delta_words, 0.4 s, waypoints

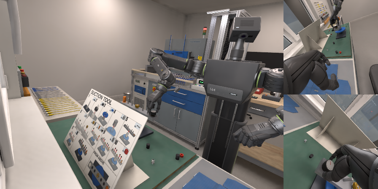R 88 295 731, 1 100 1, -78 2 -63, 24, tips 12 14 104, 12 65 105, 6 36 62, -8 34 55, -18 32 50. L 405 291 471, 5 96 26, 97 1 -22, 17, tips 14 -19 90, 14 -60 92, 5 -37 62, -8 -34 55, -18 -33 50. Base. Camera 1273, 2 27 96, 100 -8 0

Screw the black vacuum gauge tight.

R left 2 up 1 away 1 tipnear 1 ccw 51 open 1t500500500m500500500r500500500l500500500 L right 0 tipaway 0 open 1t499500500m500500500r500500500l500500500 B500500500
